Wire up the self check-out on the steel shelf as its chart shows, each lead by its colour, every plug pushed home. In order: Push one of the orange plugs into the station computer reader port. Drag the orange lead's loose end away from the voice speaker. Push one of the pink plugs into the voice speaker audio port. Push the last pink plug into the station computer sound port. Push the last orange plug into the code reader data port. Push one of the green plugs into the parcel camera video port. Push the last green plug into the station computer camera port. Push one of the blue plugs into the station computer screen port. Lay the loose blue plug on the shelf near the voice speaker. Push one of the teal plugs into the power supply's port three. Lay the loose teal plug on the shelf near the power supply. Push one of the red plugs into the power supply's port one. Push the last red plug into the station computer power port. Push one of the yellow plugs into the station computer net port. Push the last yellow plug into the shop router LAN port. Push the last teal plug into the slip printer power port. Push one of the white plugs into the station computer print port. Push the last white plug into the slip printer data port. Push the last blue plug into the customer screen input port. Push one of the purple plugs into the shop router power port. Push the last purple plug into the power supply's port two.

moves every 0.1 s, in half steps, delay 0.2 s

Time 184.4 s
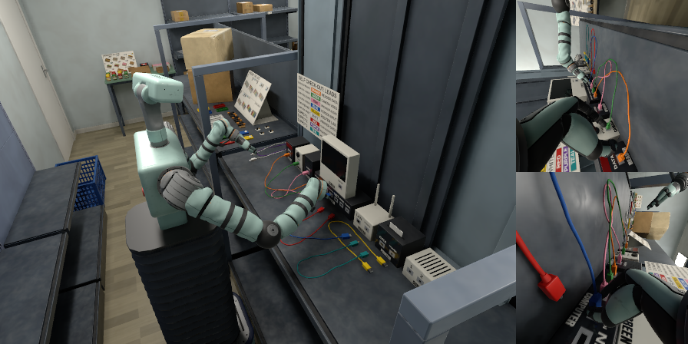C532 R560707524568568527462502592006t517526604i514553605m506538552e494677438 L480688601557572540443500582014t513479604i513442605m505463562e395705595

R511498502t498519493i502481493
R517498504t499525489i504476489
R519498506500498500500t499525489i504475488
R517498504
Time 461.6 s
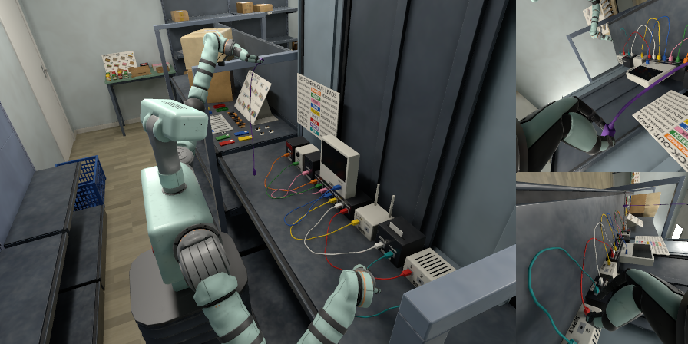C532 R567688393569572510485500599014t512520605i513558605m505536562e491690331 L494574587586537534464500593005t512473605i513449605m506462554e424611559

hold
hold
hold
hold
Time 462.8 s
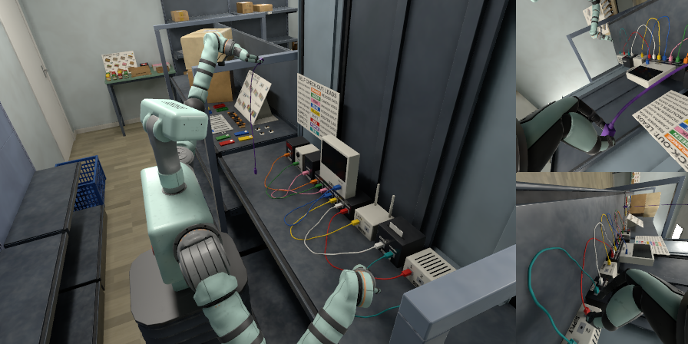C532 R567688393569572510485500599014t512520605i513558605m505536562e491690331 L494574587586537534464500593005t512473605i513449605m506462554e424611559

hold
hold
hold
hold
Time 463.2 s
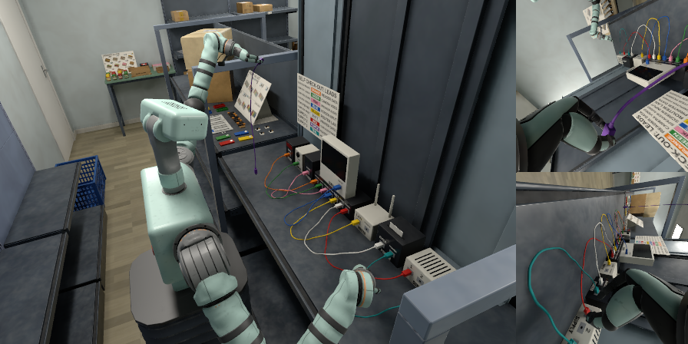C532 R567688393569572510485500599014t512520605i513558605m505536562e491690331 L494574587586537534464500593005t513473605i513449605m506462554e424611559

hold
hold
hold
hold
hold
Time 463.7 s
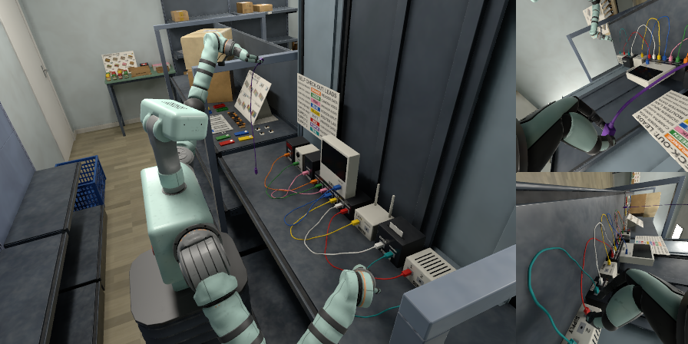C532 R567688393569572510485500599014t512520605i513558605m505536562e491690331 L494574587586537534464500593005t513473605i513449605m506462554e424611559

hold
hold
hold
hold
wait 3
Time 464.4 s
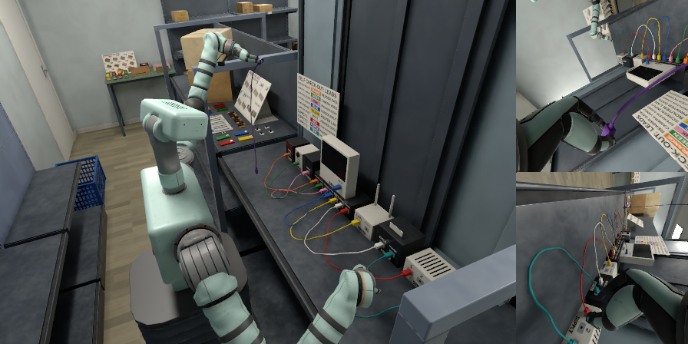C532 R567688393569572510485500599014t512520605i513558605m505536562e491690331 L494574587586537534464500593005t513473605i513449605m506462554e424611559

hold
hold
hold
L499496492
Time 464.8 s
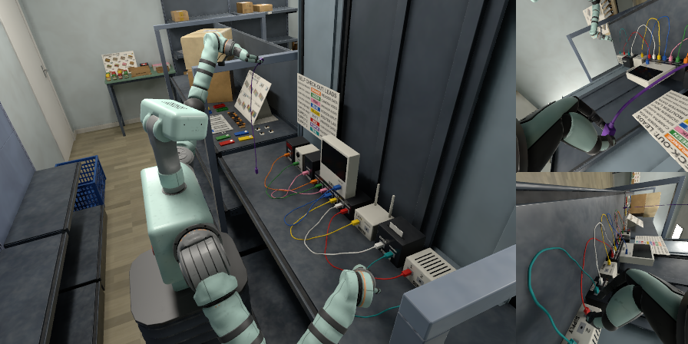C532 R567688393569572510485500599014t512520605i513558605m505536562e491690331 L494574587586537534464500593005t513473605i513449605m506462554e424611559

L501496485
L503496480
L505496473t500493498
L506496466
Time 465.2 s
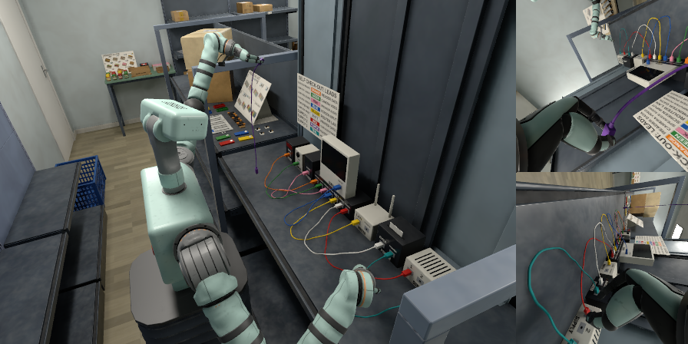C532 R567688393569572510485500599014t512520605i513558605m505536562e491690331 L495574585586537534464500593005t513473605i513449605m506462554e423612560

L508496460
L513496455
L516494447t500492498
L517494442
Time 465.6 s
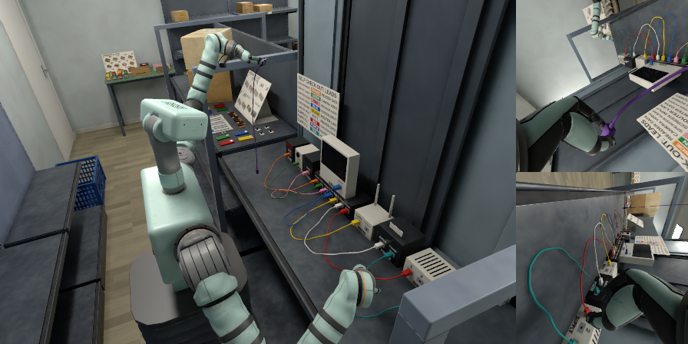C532 R567688393569572510485500599014t512520605i513558605m505536562e491690331 L497574577586537534463500593005t512473605i513449605m506462554e422614560

L517494438t501490497i502509497m500500499
L520494430t501488496i502511496
L524494422t501487496i502512496
L529494414t502486495i502514495
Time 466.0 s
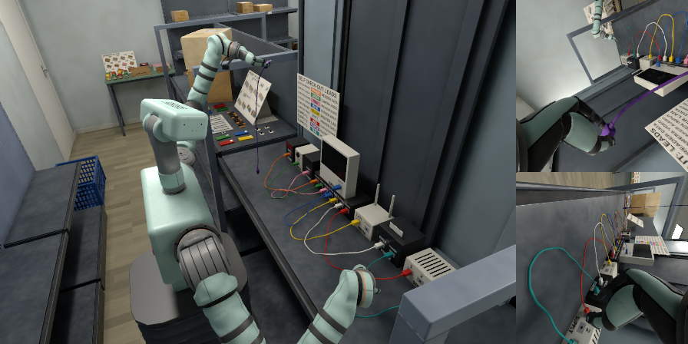C532 R567688393569572510485500599014t512520605i513558605m505536562e491690331 L502573563586538534463500593004t512473604i514449605m506462553e422615561

L533494408t502484494i502515494
L532496404
L531496401
L528494399
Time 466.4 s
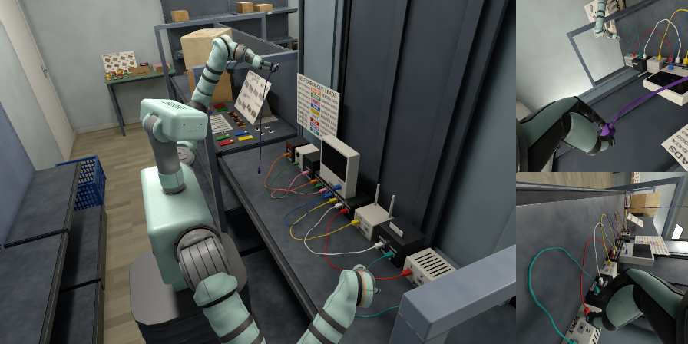C532 R568688393569572510485501599014t512520605i513558605m505536562e491690331 L510573544586538534463500593003t512472604i513449605m506462553e427614560

L528492399
L528494399
L531496401
L531498401
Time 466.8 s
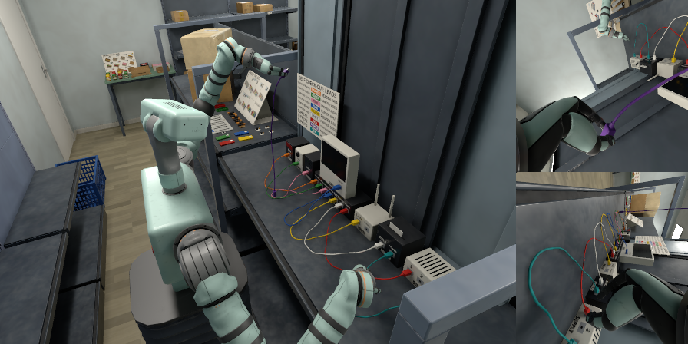C532 R568688393569572510485500599014t512520605i513558605m505536562e491690331 L517573522586538534463500593003t512472604i513449605m506462553e437609557

L532500400
L531498401
L529498403
L529498403498502501500
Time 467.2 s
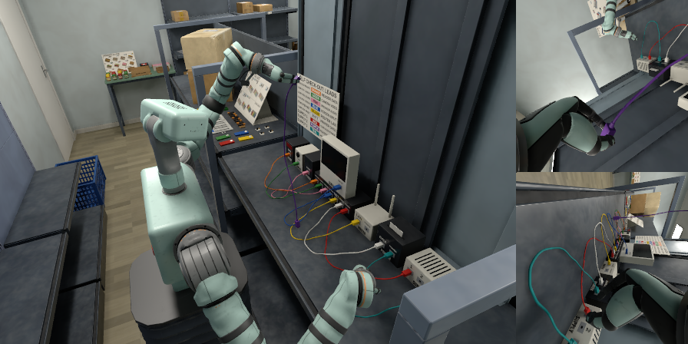C532 R568688392569572510485500599014t512520605i513558605m505536562e491690331 L525573500586538534463500593003t512472604i513449605m506462553e450603549

L529498403
L529498403
L530498405
L532496404500500500500
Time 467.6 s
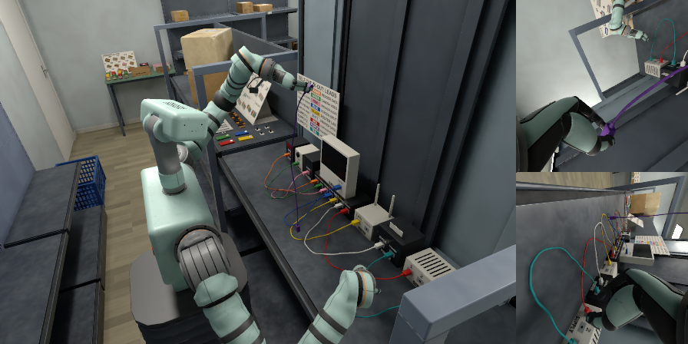C532 R568688392569572510485500599014t512520605i513558605m505536562e491690331 L533573476586539533464500593003t512472604i513449605m506462553e462597538

L531496402
L529498408
L529498412
L527500419498502501500
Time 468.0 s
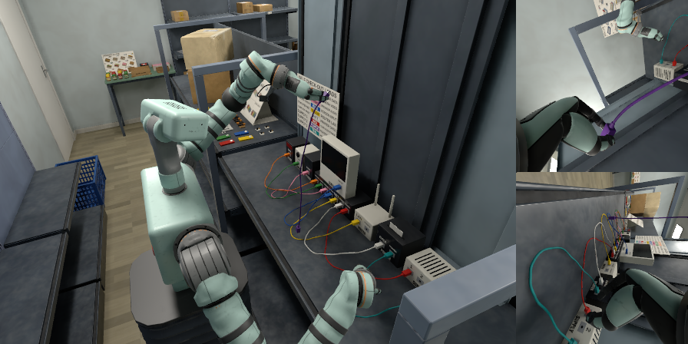C532 R568688392569572510485500599014t512520605i513558605m505536562e491690331 L540573457586539534464500593003t512472604i513449605m506462553e472591521

L523500427
L522498434
L518496440
L516496447
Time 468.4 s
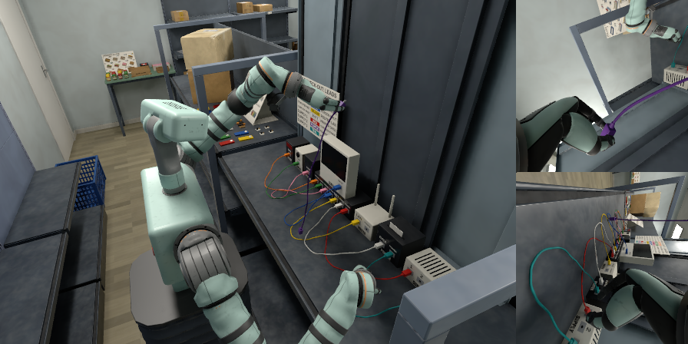C532 R568688392569572510485500599014t512520605i513558605m505536562e491690331 L546574439585540533464500593003t512472604i513449605m506462553e477589506

L514498452
L513498456500500500500
L512498463
L508498471
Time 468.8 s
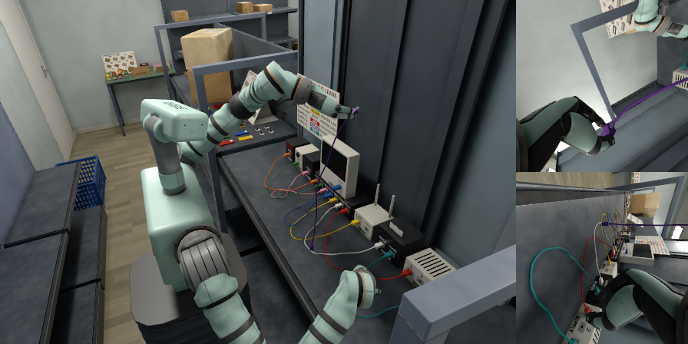C532 R568688392569572510485500599014t512520605i513558605m505536562e491690331 L550574428585541533464499593003t512472604i513449605m506462553e479588494

L505496479
L502496484t502490497i502510497
L498498490t502494498i501506498
L495504498
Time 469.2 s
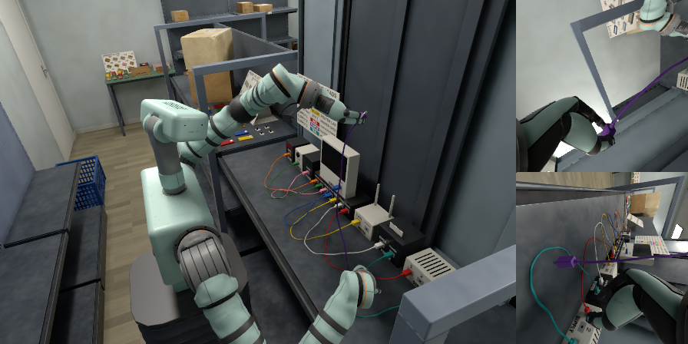C532 R568688392569572510485500599014t512520605i513558605m505536562e491690331 L552574422585541533464500593004t512472604i513449605m506462553e480588487

L493510509t501493498
L488520519498500501500m500500501
L485530527497500503500
L481540535498500505500t500491498i501509498
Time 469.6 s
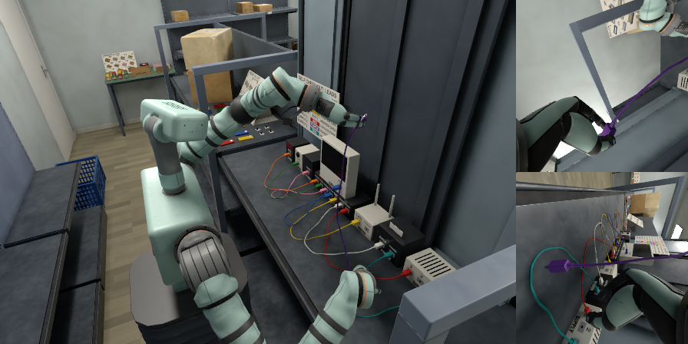C532 R568688392569572510485500599014t512520605i513558605m505536562e492690331 L551577423585541533464500593004t513473604i513448605m506462553e481589490

L476548539t501490497i502510497
L473552542500500504500t501488496i502512496m500500499
L470556546498500507500t501487495i502514495
L470562550497500510500t501485495i502515495
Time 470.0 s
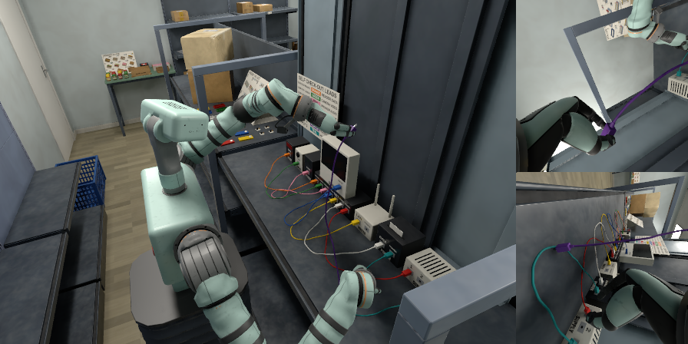C532 R568688392569572510485500599014t512520605i513558605m505536562e491690331 L547588431584543532464500593004t513472604i513448605m506462553e482594503

L469568554497500510500
L468570557497498510500
L469570559497498510500i503516494
L471570558497500510500
